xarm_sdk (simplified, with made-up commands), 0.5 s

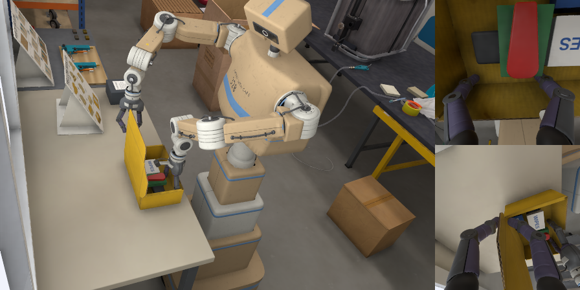R 462 -155 948, 4 14 -99, -93 38 1, 10, tips 0 -19 147, 0 8 147. L 334 50 817, 6 0 -100, 2 -100 0, 100, tips 0 57 146, 0 -59 146. Base. Camera 772 1043 1942, -41 -67 -62, -91 36 21
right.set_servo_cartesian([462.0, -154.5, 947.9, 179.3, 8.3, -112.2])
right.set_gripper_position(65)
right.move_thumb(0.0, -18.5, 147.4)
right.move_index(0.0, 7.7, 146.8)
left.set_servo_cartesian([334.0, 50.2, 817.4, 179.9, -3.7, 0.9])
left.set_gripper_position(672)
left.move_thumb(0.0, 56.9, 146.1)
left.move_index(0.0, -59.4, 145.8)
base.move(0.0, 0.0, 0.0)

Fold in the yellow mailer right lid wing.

right.set_servo_cartesian([443.6, -136.2, 950.1, 181.0, 11.7, -131.1])
right.set_gripper_position(0)
right.move_thumb(0.0, 11.7, 131.1)
right.move_index(0.0, -26.9, 122.4)
left.set_servo_cartesian([332.8, 51.2, 804.5, 179.9, -3.7, 1.0])
left.set_gripper_position(646)
left.move_thumb(0.0, 58.5, 146.4)
left.move_index(0.0, -52.2, 149.1)
